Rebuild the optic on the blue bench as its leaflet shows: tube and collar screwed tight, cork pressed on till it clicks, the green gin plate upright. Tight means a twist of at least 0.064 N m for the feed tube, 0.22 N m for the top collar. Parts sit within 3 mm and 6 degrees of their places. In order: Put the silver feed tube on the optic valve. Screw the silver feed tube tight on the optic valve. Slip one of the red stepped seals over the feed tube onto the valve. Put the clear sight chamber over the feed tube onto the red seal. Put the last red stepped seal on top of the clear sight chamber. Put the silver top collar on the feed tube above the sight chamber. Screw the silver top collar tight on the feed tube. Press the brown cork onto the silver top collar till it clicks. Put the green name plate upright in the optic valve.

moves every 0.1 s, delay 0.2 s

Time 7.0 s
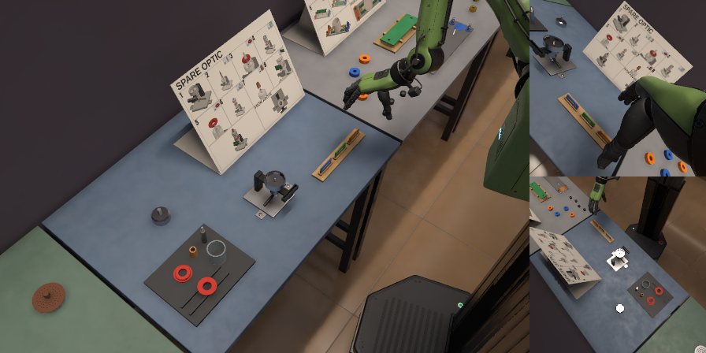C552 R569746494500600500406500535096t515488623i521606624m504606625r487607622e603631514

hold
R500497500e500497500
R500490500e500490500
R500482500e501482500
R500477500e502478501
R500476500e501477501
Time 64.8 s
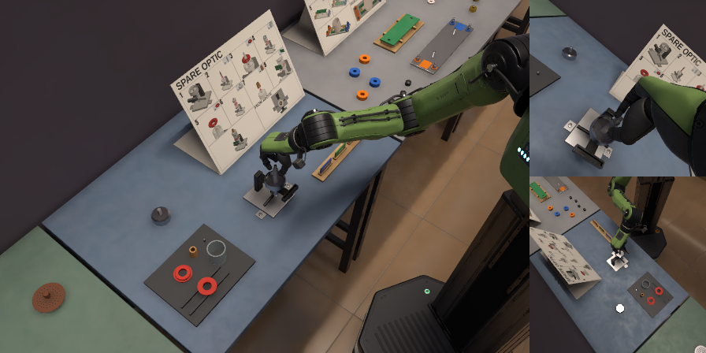C552 R506756452500600501416500554011t515529624i515564625m507544572r490540566e590729472

R500500498508485496500
R500501498508484497500
R500501498508484497500
R500501498508484498500
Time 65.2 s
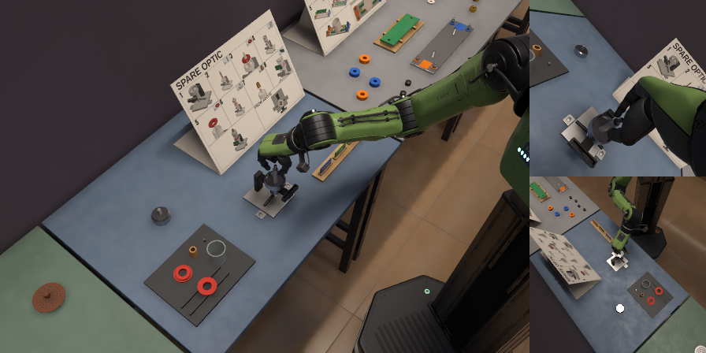C552 R506756452504599511408500538012t515528624i515566625m507544574r490540566e589729472

R501500498508484499500
R501501498508484499500
R501501498508484499500
R501501497508484500500
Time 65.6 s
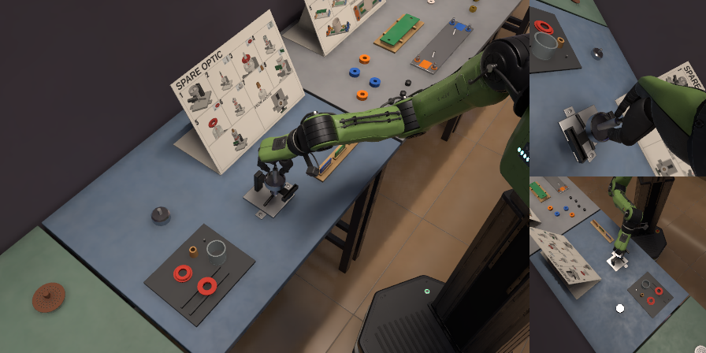C552 R506756451503597523401500515012t515528624i515566625m507543574r490540566e591729472

R501501498508484500500
R501501498509484501500
R502501498508484501500
R502501498508485502500
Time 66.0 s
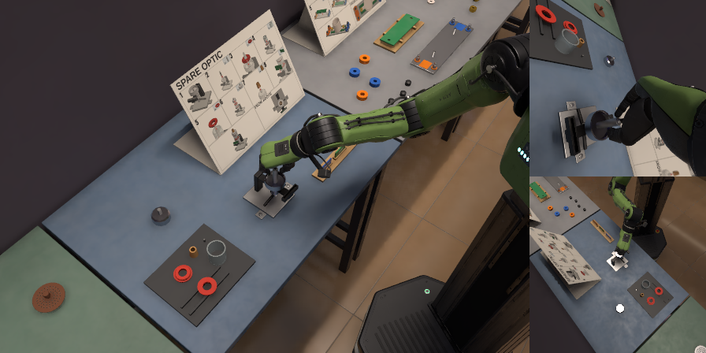C552 R506756451497593535400500492012t515528624i515566625m507543574r490540566e593730472

R501501498507488502500
R501501499505491501500
R501500499503495501500
hold
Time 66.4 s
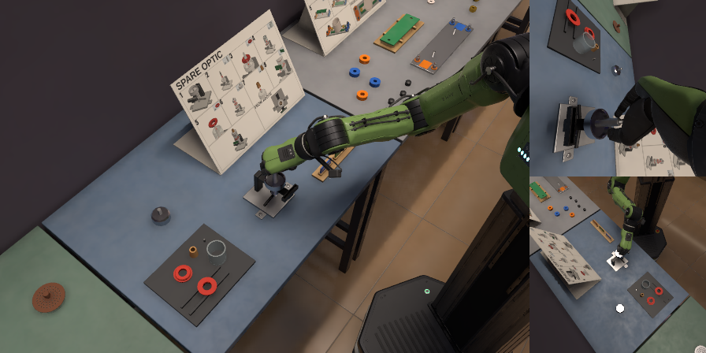C552 R506756451485588545405500469012t515528624i515566625m507543574r490540566e597730475

hold
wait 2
R500501499
hold
R500501499500500500500
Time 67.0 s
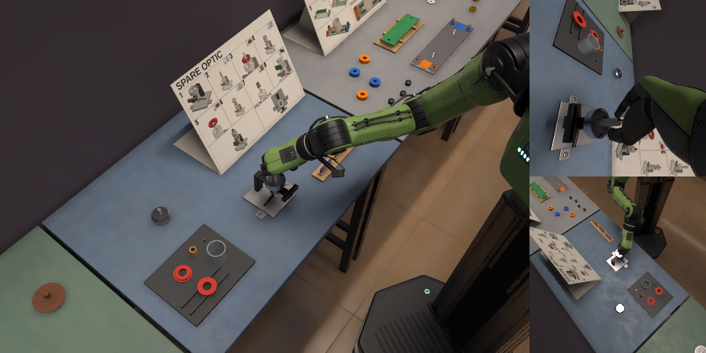C552 R506756451483587546406500466012t515528624i515566625m507543574r490540566e598730475

hold
R500500500
hold
Rt500504500i500495500
hold
Rt500504500i500495500
Rt500503500i501494500
